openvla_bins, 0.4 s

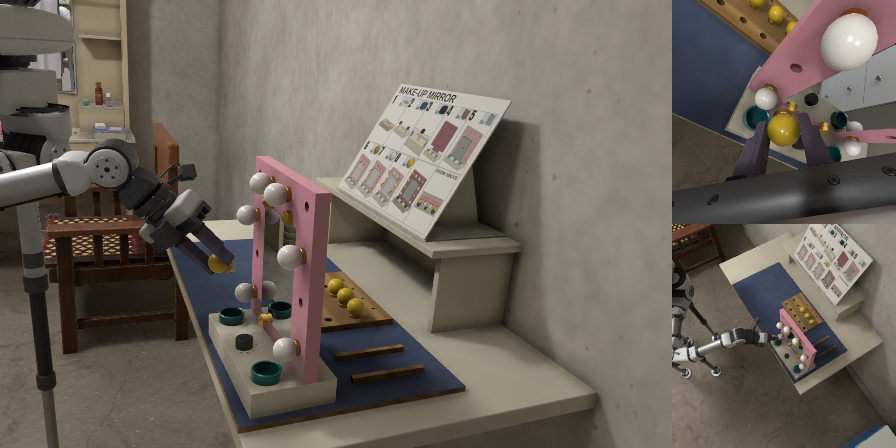R -195 62 935, 64 69 35, 73 -40 -55, 32. Base. Camera 501, 7 -96 -28

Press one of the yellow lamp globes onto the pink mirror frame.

155 149 54 212 175 123 55 128 128 128
